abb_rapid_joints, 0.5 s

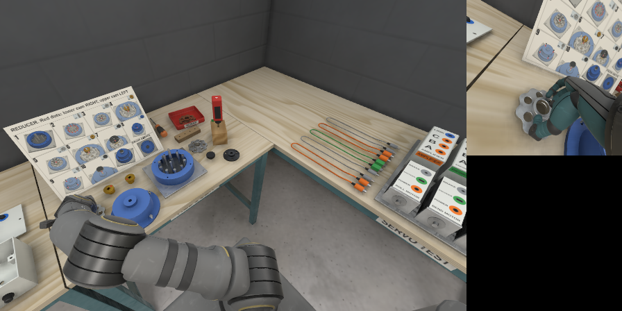R joints -52 54 -34 82 6 19 61, 599 243 14, 10 23 -97, 92 -40 0, 26, tips 13 13 90, 13 66 91, 5 36 62. Torso joints 515. Base. Camera 0 106 670, 52 -47 -71, -67 -75 0
MoveAbsJ [-52.2,53.7,-34.4,81.7,5.6,18.8,61.5], vmax, fine, tool0;
g_MoveTo 25.8;
Set_thumb [13.1,12.9,90.4];
Set_index [13.4,66.1,91.1];
Set_middle [5.2,36.4,62.3];
Set_torso [515.3];
Set_base [0.0,0.0,0.0];

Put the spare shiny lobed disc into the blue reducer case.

MoveAbsJ [-52.2,54.7,-34.3,81.7,5.8,17.9,61.8], vmax, fine, tool0;
g_MoveTo 21.7;
Set_thumb [13.1,16.4,90.4];
Set_index [13.4,62.1,91.1];
Set_middle [5.2,36.4,62.4];
